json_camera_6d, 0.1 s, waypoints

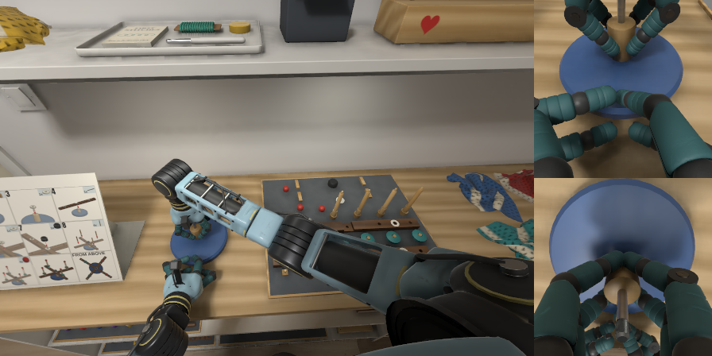R -206 154 649, 0 69 72, 99 -11 10, 0, tips 20 -6 130, 19 6 130, -19 11 130, -19 -12 130. L -199 224 607, -5 -33 94, 100 -4 4, 0, tips 1 -1 132, 19 -13 106, -19 -13 105, -19 13 105. Base. Head -24 46. Camera 625, 0 -70 -72
{"right": {"position": [-0.206, 0.154, 0.649], "rotation": [-0.154, -0.712, 0.686, 0.988, -0.114, 0.103], "gripper": 0.000, "thumb": [0.020, -0.006, 0.130], "index": [0.019, 0.006, 0.130], "middle": [-0.019, 0.011, 0.130], "ring": [-0.019, -0.012, 0.130]}, "left": {"position": [-0.199, 0.224, 0.607], "rotation": [-0.025, -0.943, -0.333, 0.998, -0.041, 0.041], "gripper": 0.000, "thumb": [0.001, -0.001, 0.132], "index": [0.019, -0.013, 0.106], "middle": [-0.019, -0.013, 0.105], "ring": [-0.019, 0.013, 0.105]}, "base": [0.000, 0.000, 0.000], "head": [-0.420, 0.799]}

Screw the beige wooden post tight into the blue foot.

{"right": {"position": [-0.207, 0.154, 0.650], "rotation": [-0.155, -0.711, 0.686, 0.988, -0.115, 0.104], "gripper": 0.000, "thumb": [0.019, -0.012, 0.130], "index": [0.019, 0.009, 0.129], "middle": [-0.019, 0.010, 0.128], "ring": [-0.019, -0.011, 0.129]}, "left": {"position": [-0.200, 0.227, 0.610], "rotation": [-0.025, -0.945, -0.326, 0.998, -0.041, 0.043], "gripper": 0.000, "thumb": [-0.001, 0.000, 0.131], "index": [0.019, -0.013, 0.106], "middle": [-0.019, -0.013, 0.106], "ring": [-0.019, 0.013, 0.106]}, "base": [0.001, 0.000, 0.000], "head": [-0.419, 0.799]}
